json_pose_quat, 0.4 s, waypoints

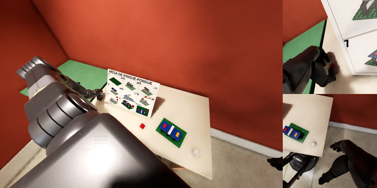R 331 -328 318, -57 29 -77, 82 8 -57, 96, tips 15 -12 123, 21 106 124, 4 106 125, -13 107 122, -28 104 102. L 207 666 4, 6 0 -100, -74 -67 -4, 9, tips 18 -30 106, 18 -64 108, 6 -44 74, -10 -40 66, -21 -39 60. Base. Head 40 52. Camera 47 49 724, 47 39 -79, 64 -77 0
{"right": {"position": [0.331, -0.328, 0.318], "rotation": [0.323, -0.671, -0.658, 0.107], "gripper": 0.096, "thumb": [0.015, -0.012, 0.123], "index": [0.021, 0.106, 0.124], "middle": [0.004, 0.106, 0.125], "ring": [-0.013, 0.107, 0.122], "little": [-0.028, 0.104, 0.102]}, "left": {"position": [0.207, 0.666, 0.004], "rotation": [0.010, -0.913, 0.406, -0.026], "gripper": 0.009, "thumb": [0.018, -0.030, 0.106], "index": [0.018, -0.064, 0.108], "middle": [0.006, -0.044, 0.074], "ring": [-0.010, -0.040, 0.066], "little": [-0.021, -0.039, 0.060]}, "base": [0.000, 0.000, 0.000], "head": [0.697, 0.908]}

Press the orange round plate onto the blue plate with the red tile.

{"right": {"rotation": [0.323, -0.671, -0.659, 0.106]}, "left": {"position": [0.205, 0.665, 0.000], "thumb": [0.018, -0.030, 0.107]}}
